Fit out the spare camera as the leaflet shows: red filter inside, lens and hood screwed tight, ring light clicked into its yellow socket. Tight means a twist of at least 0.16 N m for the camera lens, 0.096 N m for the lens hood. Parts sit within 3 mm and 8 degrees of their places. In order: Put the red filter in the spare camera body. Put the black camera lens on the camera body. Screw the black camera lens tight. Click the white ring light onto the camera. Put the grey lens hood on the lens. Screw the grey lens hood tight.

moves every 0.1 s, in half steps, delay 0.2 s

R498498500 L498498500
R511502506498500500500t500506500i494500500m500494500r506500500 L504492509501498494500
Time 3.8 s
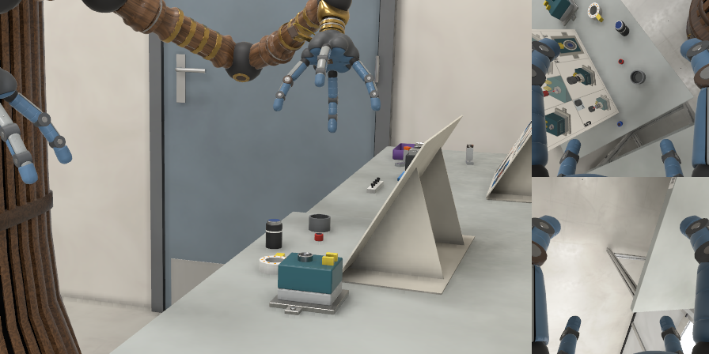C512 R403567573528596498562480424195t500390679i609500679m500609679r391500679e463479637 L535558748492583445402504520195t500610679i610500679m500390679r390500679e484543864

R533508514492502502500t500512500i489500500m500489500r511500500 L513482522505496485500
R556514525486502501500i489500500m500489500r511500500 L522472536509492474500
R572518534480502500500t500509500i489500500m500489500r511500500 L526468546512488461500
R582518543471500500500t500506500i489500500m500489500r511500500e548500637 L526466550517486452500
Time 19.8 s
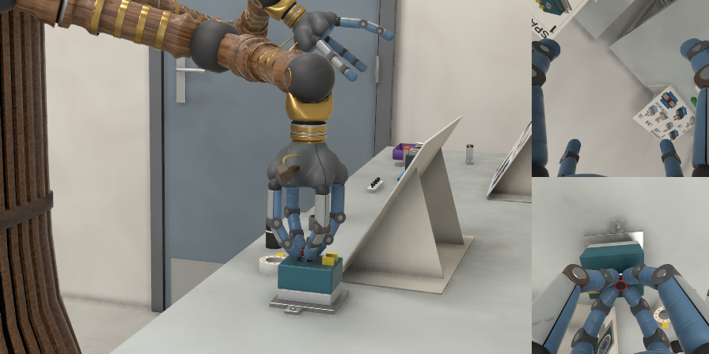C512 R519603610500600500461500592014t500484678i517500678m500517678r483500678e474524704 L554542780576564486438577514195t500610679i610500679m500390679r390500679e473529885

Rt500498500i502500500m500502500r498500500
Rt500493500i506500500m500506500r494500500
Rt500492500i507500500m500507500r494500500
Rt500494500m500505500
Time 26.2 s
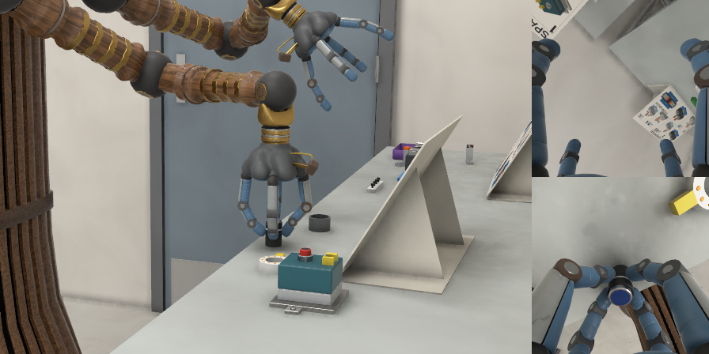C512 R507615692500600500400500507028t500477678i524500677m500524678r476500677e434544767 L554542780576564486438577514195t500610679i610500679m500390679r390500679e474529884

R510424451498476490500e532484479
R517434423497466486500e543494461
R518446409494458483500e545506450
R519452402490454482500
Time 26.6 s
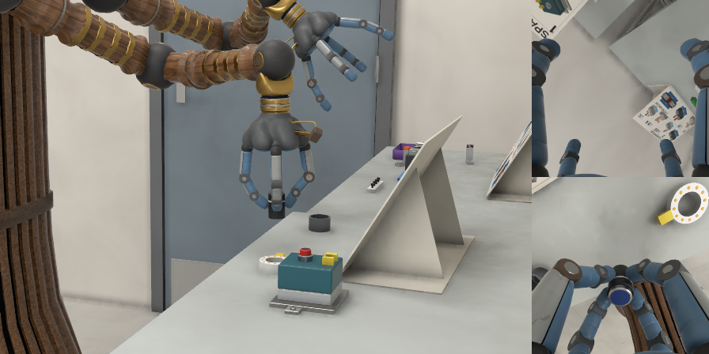C512 R508599687505600499400505497028t500477678i524500677m500524678r476500677e438540766 L554542780576564486438577514195t500610679i610500679m500390679r390500679e474529884

R519456402486450480500
R517458405482448481500
R515462403482446489500
R513464402481446498500
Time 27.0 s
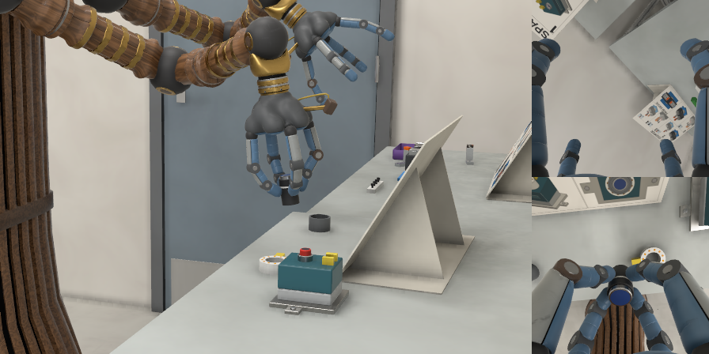C512 R514588666518598497409516461028t500477678i524500677m500524678r476500677e447542754 L554542780576564486438577515195t500610679i610500679m500390679r390500679e474529884

R512470398485448505500e555480421
R509472394488448513500e568444421
R509472392494450520500e574418412
R507476394497454525500e567420399
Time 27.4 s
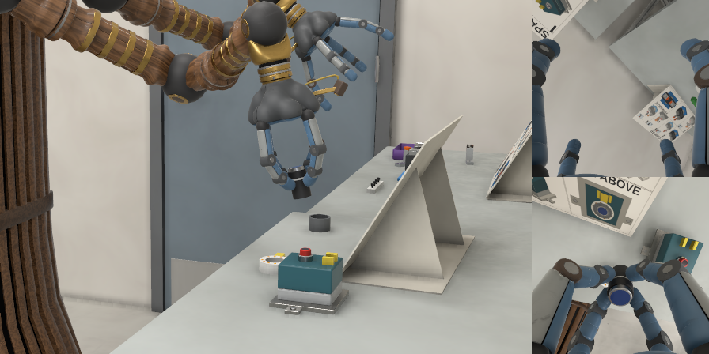C512 R517581644523597493433510426028t500477678i524500677m500524678r476500677e457542738 L554542780576564486438577514195t500610679i610500679m500390679r390500679e474529885

R505478405500462522500e550446394
R501482416504472520500e535458401
R501488433505482513500e527452421
R500492451504488507500e516464446
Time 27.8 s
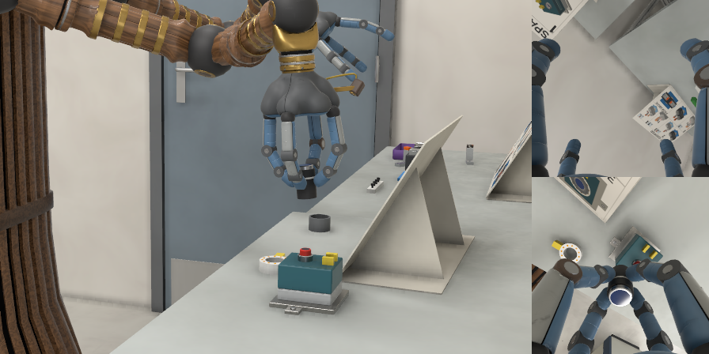C512 R519576621507600497463500407028t500477678i524500677m500524678r476500677e472527716 L554542780576564486438577514195t500610679i610500679m500390679r390500679e474529885

R497494476
hold
R498498500
hold
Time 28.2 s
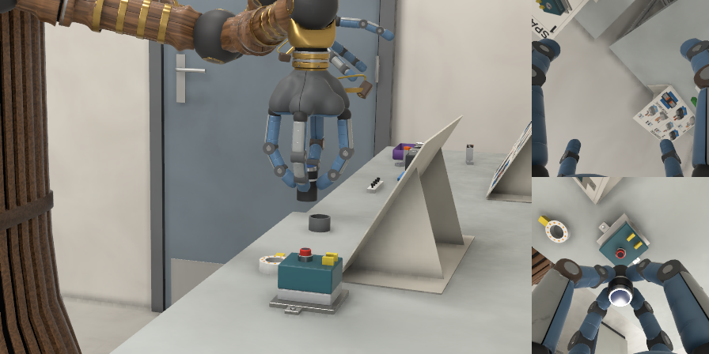C512 R519574610499600501473500404028t500477678i524500677m500524678r476500677e476519703 L554542780576564486438577515195t500610679i610500679m500390679r390500679e473529885

hold
hold
hold
R498500498500498500500
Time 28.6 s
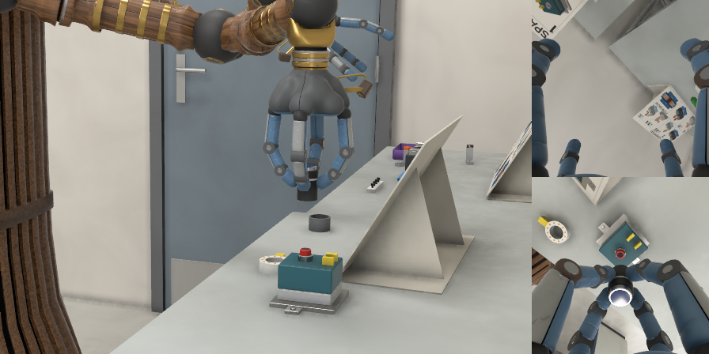C512 R519574610500600500473500404028t500477678i524500677m500524678r476500677e476520703 L554542780576564486438577514195t500610679i610500679m500390679r390500679e473529885

hold
hold
hold
R496512499500490500500
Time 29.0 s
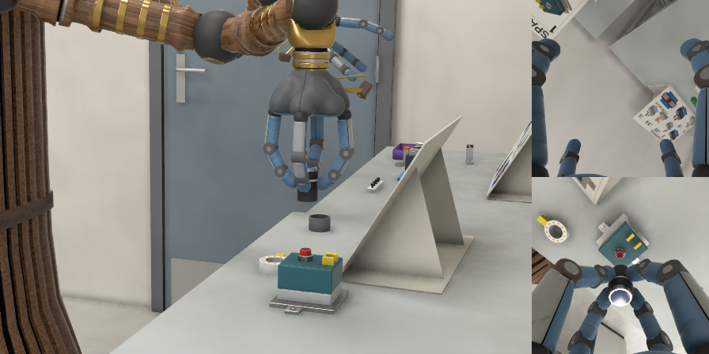C512 R519574610500600500473500404028t500477678i524500677m500524678r476500677e476520703 L554542780576564486438577514195t500610679i610500679m500390679r390500679e473529885

R496528499500476500500t500512494i483499491r516500492
R496540501500466500500
R496546501500460498500
R496552499500462498500
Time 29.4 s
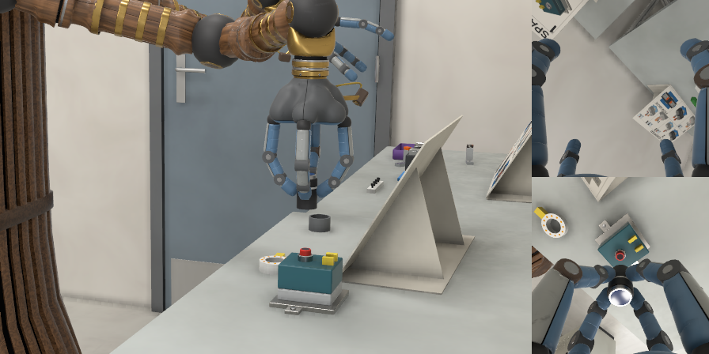C512 R519579610500600500486500401028t500477678i524500677m500524678r476500677e475522703 L554542780576564486438577514195t500610679i610500679m500390679r390500679e473529885

R496552499500470500500
R496546499500482500500
R498538498
R498528498
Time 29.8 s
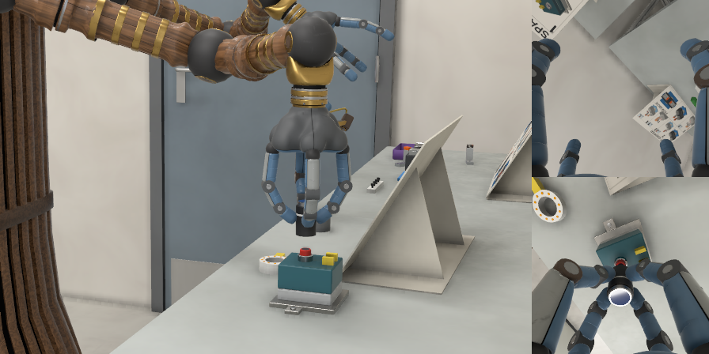C512 R519590610500600500512500401028t500476678i524500677m500524678r476500678e473529703 L554542780576564486438577514195t500610679i610500679m500390679r390500679e473529885

R496520499
R496512499
R498506500
hold
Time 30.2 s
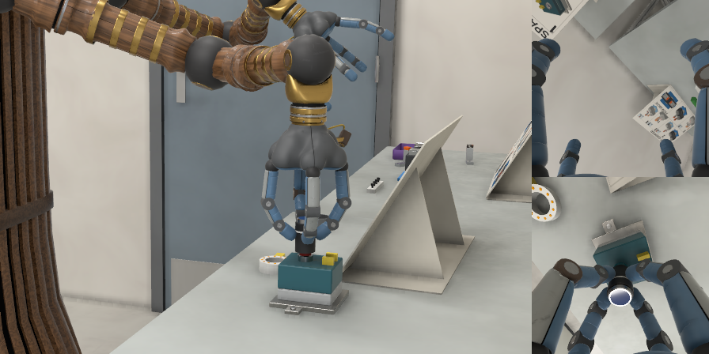C512 R519597610500600500513500401028t500476678i524500677m500524678r476500678e472533703 L554542780576564486438577514195t500610679i610500679m500390679r390500679e473529885

R498500498
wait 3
R497500496
R497504496
R496506499
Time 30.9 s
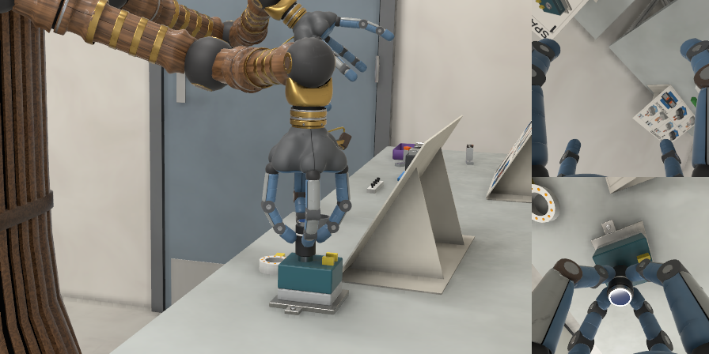C512 R519597610500600500512500401028t500476678i524500677m500524678r476500678e471533703 L554542780576564486438577514195t500610679i610500679m500390679r390500679e473529885

R496506501
R498506498
R498506498
R498504498
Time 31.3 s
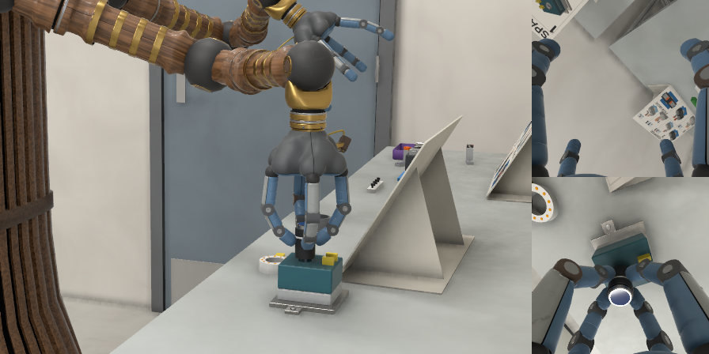C512 R519599610500600500512500401028t500476678i524500677m500524678r476500678e471534703 L554542780576564486438577515195t500610679i610500679m500390679r390500679e473529885

hold
hold
R496504499500540500500
R496502499500582500500
R496502499500596498500
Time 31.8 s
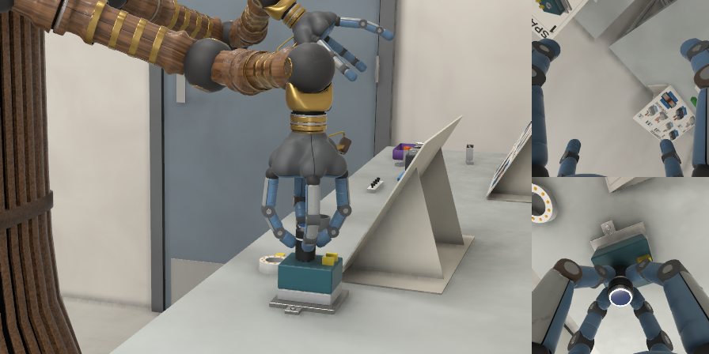C512 R519599610500600500512500401028t500477678i524500677m500524678r476500677e471534703 L554542780576564486438577514195t500610679i610500679m500390679r390500679e473529885

R498502498500596498500
R496502499500596500500
R496502499500596500500
R496502499500596500500t500513493m500483491r515499493
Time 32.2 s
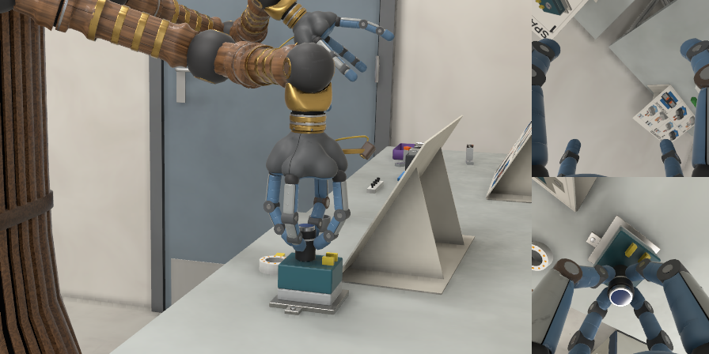C512 R519599610500600500448500415028t500477678i524499678m501524678r476500677e473529704 L554542780576564486438577514195t500610679i610500679m500390679r390500679e474529885

R496502499500596500500e504488497
R496500499500596500500
R496500499500596500500
R496500499500596500500
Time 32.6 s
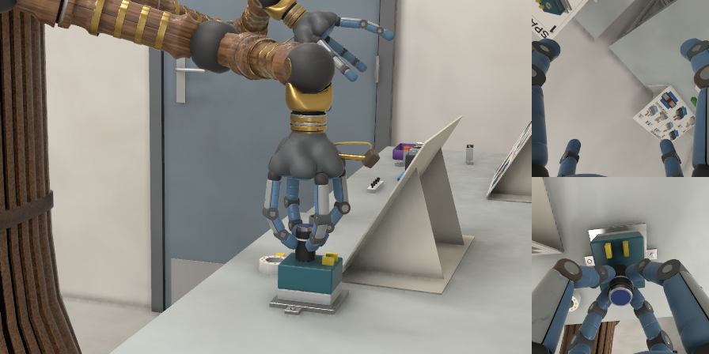C512 R519599610500600500404500473028t500476678i524499678m501524678r476500677e474525704 L554542780576564486438577514195t500610679i610500679m500390679r390500679e473529885

R496500499500592500500
R496500499500590500500e505478497
R496500499500590500500
R496500499500592502500
